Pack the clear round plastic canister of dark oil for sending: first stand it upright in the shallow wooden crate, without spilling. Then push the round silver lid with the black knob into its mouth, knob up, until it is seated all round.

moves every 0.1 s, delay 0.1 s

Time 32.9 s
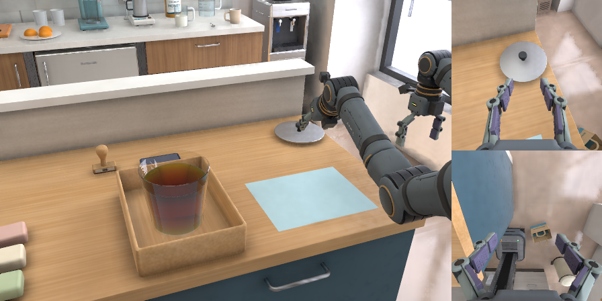C529 R638641518500600500594500533106e665603443 L566630525493571570600500510054e585609406

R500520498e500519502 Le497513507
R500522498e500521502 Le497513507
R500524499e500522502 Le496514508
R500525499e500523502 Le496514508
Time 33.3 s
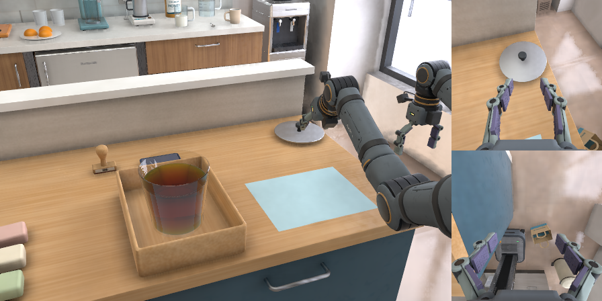C529 R638647518500600500594500533106e665610443 L566630525493571571600500510054e585614408

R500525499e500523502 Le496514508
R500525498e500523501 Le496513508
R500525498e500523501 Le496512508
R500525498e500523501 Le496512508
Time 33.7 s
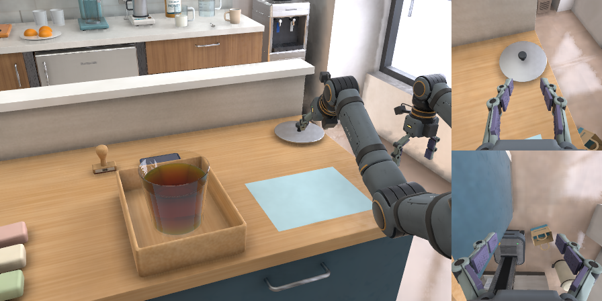C529 R638657518500600500594500533106e665619443 L566630524493571570600500510054e585620410

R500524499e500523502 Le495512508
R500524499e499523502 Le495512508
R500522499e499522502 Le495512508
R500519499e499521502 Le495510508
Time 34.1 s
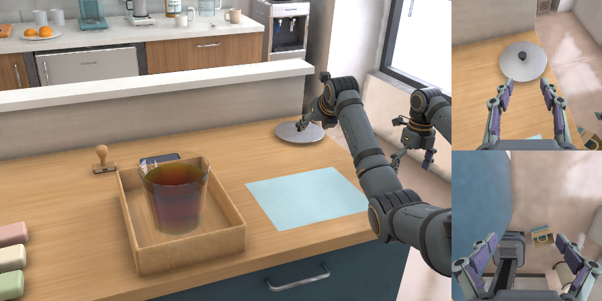C529 R638667518500600500594500533106e665628443 L566630525493571570600500510054e584625412

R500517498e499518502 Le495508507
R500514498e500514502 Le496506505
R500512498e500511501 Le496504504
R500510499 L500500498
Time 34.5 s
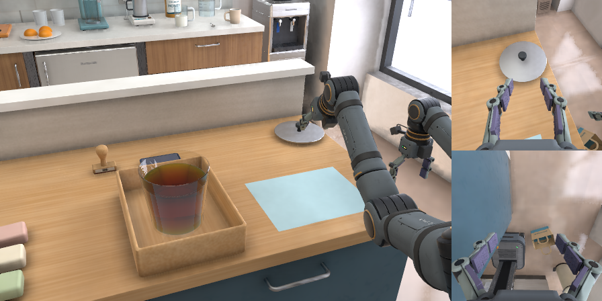C529 R638674518500600500594500533106e665636443 L566629525493571570600500510054e583629414

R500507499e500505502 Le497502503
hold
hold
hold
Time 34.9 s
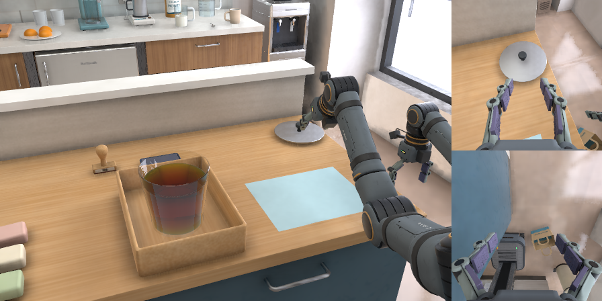C529 R638677518500600500594500533106e665638443 L566630524493571570600500510054e583631415

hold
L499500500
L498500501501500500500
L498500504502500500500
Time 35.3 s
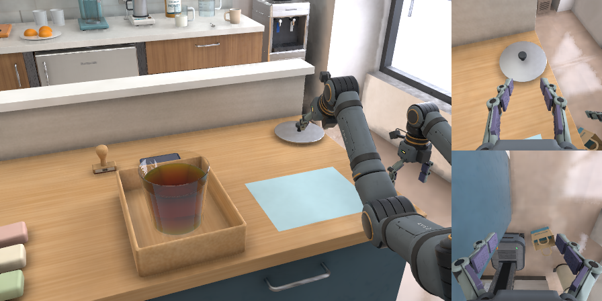C529 R638677518500600500594500533106e665639443 L566630525493571570600500510054e583631415

L497501506503500500500
L497501509504500500500
L496502511505499500500
L496503514506499501500
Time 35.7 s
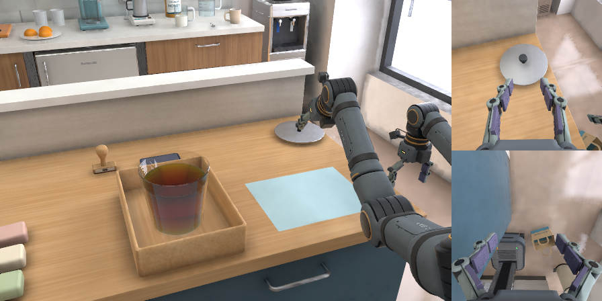C529 R638677518500600500594500533106e665639443 L565630527493569572600500510054e582630415

L495505517507499501500
L495506519508500501500
L495507519509500501500
L495508518508499501500
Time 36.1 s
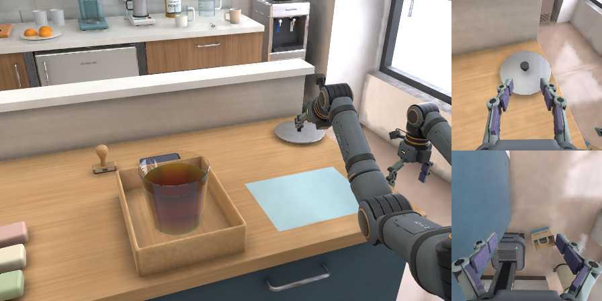C529 R638677518500600500594500533106e665639443 L563632533492563577599500511054e581629416

L495508517508499501500
L496509517
L497510517504500500500
L498510516503500500500
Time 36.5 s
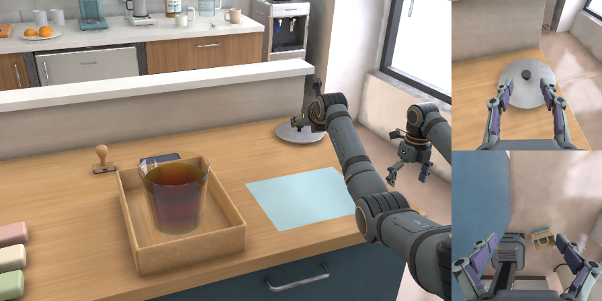C529 R638677518500600500594500533106e665639443 L562636540490556582599500512054e580628416

L499510515503500500500
L500508513503500500500
L500507510
L499504506
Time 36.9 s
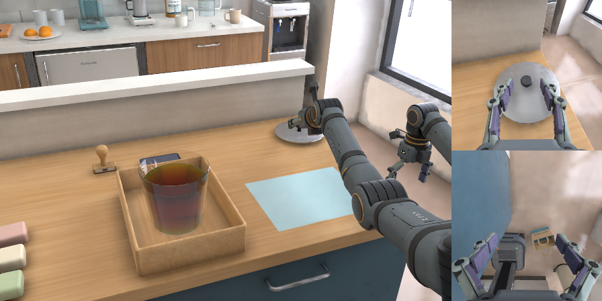C529 R638677518500600500594500533106e665639443 L561639546490554584599500512054e578622419

L499502503501500500500
L499500500
L500500498
hold
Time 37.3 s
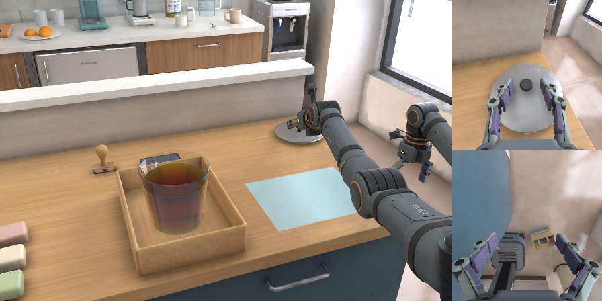C529 R638677518500600500594500533106e665639443 L561641549490553584599500512054e577617420

hold
hold
hold
L501498496
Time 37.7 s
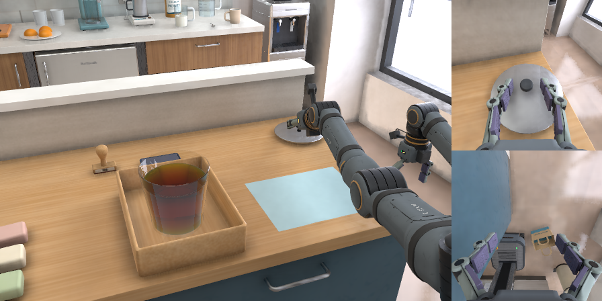C529 R638677518500600500594500533106e665639443 L561641549490552585599500512054e577616420

L502498495
hold
hold
hold
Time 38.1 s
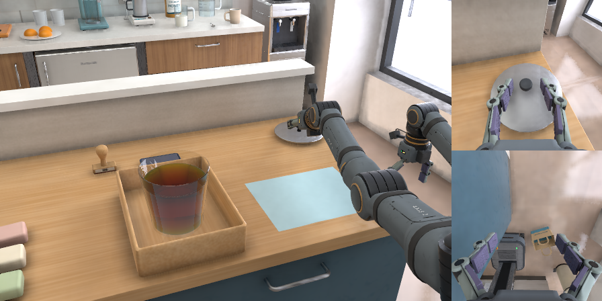C529 R638677518500600500594500533106e665639443 L561641549490552585599500512054e577618420

L499499500
L499500501
L498499501
L499499498
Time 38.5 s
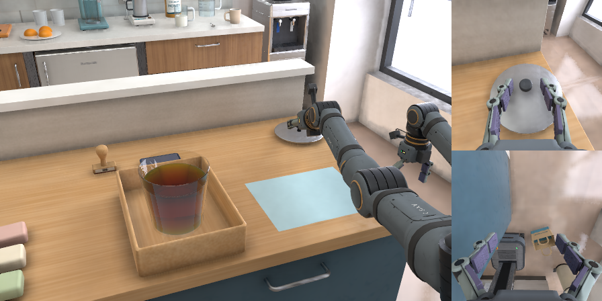C529 R638677518500600500594500533106e665639443 L561641550490552585599500512054e577615420

hold
R500499498
hold
L500499496500500500460
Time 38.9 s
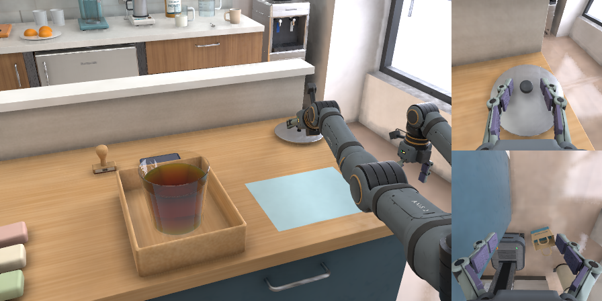C529 R638677518500600500594500533106e665639443 L561641550490552585599500512054e576614420

L500499496500500500460
L500499496500500500460
L501499497500500500460
L501498497500500500466
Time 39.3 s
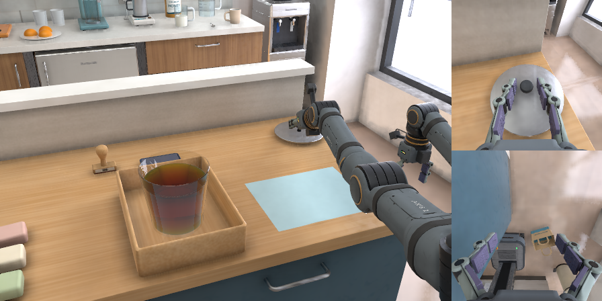C529 R638677518500600500594500533106e665639443 L561641550490553585599500512034e576614420

hold
hold
L500498496
hold
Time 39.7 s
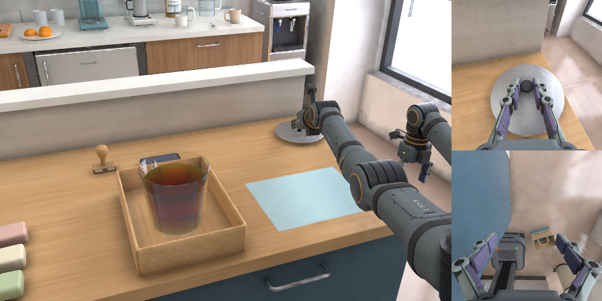C529 R638677518500600500594500533106e665639443 L561641550490553584599500512024e576613421

hold
hold
hold
hold
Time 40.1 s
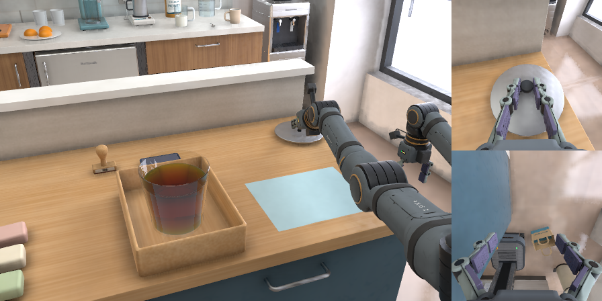C529 R638677518500600500594500533106e665639443 L561641550490553584599500512024e576613421

hold
L500498495
hold
hold
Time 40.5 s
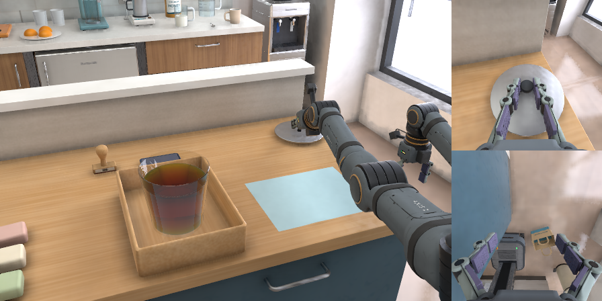C529 R638677518500600500594500533106e665639443 L561641550490553584599500512024e576614420

hold
hold
R500497499 L501496497
R500493499e500491502 L501492497e499491501
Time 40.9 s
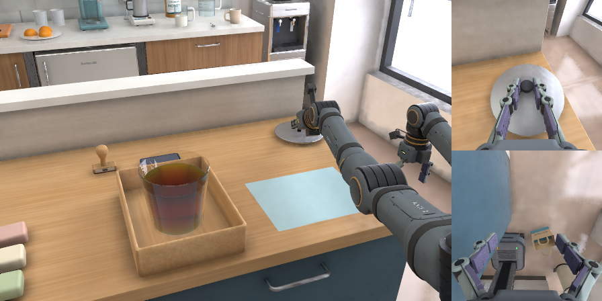C529 R638677518500600500594500533106e665639443 L561641550490553584599500512024e576615420

R500486498e500485502 L500485497e499484501
R501478498e500478501 L500477496e499478500
R501472498e500473502 L500470495e499474500
R500469498e499470502 L500468496e499471501
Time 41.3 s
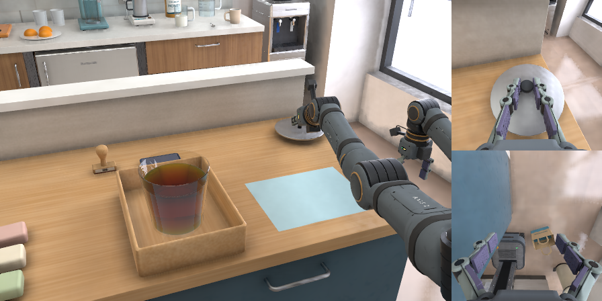C529 R638673518500600500594500533106e665635443 L561638550490553584599500512024e576611420

R500471499e499471502 L501470496e499471501
R500473499e499472502 L500472497e499471501
R500475499e500473502 L500475496e499473501
R500475498e500473501 L500475496e499473500
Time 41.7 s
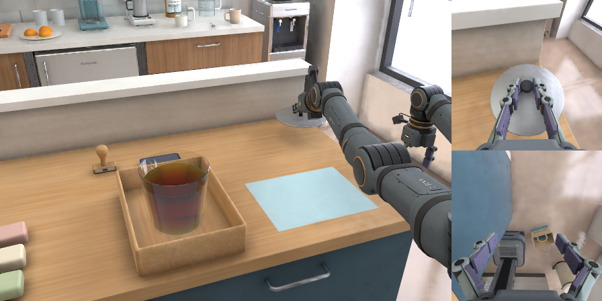C529 R638663518500600500594500533106e665626444 L561627550490553584599500512024e576602420

R500474498e500472501 L500474496e499472500
R500473498e499472501 L500472496e499471501
R500475498e499472502 L501474497e499471501
R500475498e499473502 L501474497e499472501
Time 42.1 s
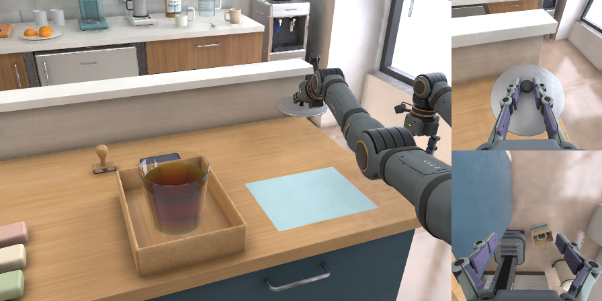C529 R638656518500600500594500533106e665618444 L561620550490553584599500512024e576594420

R500477498e500474501 L501477497e499473501
R500476499e500474502 L500475496e499473500
R500476498e500474502 L500476496e499474500
R500477498e500474502 L500476496e499474500
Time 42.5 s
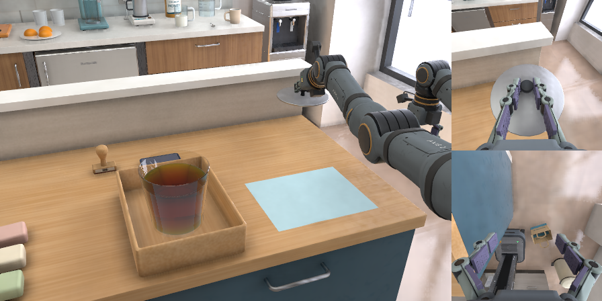C529 R638646518500600500594500533106e665610444 L561611550490553584599500512024e576586420

R500477498e500474501 L500477496e499474500
R500480498e500474501 L500479496e499474500
R500485498e500478501 L500484496e499477500
hold
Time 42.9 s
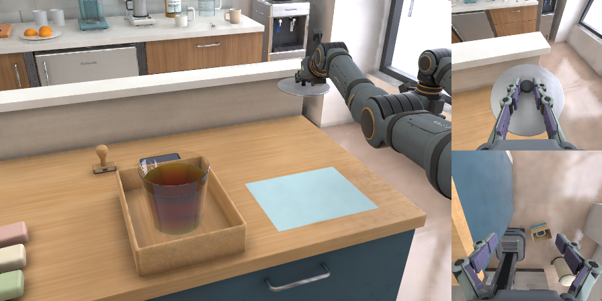C529 R638639518500600500594500533106e665602444 L561603550490553585599500512024e576578420

hold
hold
hold
hold
